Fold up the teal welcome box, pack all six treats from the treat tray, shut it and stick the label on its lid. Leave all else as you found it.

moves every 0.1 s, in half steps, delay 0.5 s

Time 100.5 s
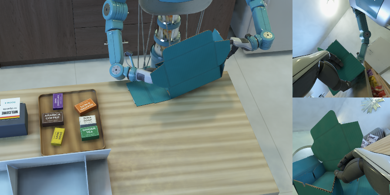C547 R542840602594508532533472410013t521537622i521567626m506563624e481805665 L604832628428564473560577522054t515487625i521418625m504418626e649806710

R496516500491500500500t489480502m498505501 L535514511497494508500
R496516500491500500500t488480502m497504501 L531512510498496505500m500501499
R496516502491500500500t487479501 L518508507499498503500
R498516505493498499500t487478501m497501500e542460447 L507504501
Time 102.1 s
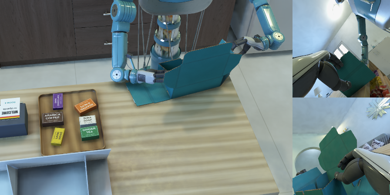C547 R543840602594508532532460414011t516537622i521561623m505565624e491798653 L617835633425556466552583523052t515487625i521420625m505420625e651805715

Rt498490503
Ri500502501m499502501 Lm500499499
Rt497490502
Rt497490502i500501500
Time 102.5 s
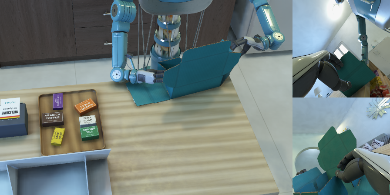C547 R543840602594508532532460414009t518539621i521563624m505564624e491798653 L617835633425556466552583523052t515487625i521420625m504420626e651805714

R496514502502500505500t497490502i500501500e486514517 L490498502502498499500m500499500
R496512502500500511500e460534544 L476492504503496497500
R495510504497500514500e448538556 L463488501502498495500
R494510507497500514500 L459484492502502495500
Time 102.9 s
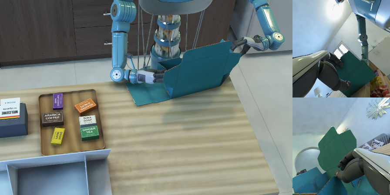C547 R543840602595508532532460414013t519538622i521565625m505566625e491798653 L617835632425556466552583523052t515487625i521420625m504420625e651805714

R495512504499500512500t496490502 L460486483502504495500
L460486478502506495500
L458492479503506492500m500499501
R497512503503500503500 L458494479503506492500
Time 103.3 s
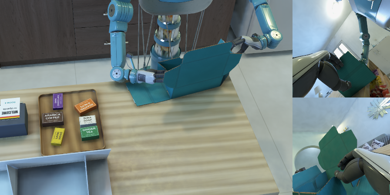C547 R543840602594514531534460415014t519537622i521566625m505566625e485802660 L613834633426558466553581525052t515487625i521420625m504420625e651806718

L459500481502504495500
L460504483
L469506485e492502486
L483504492
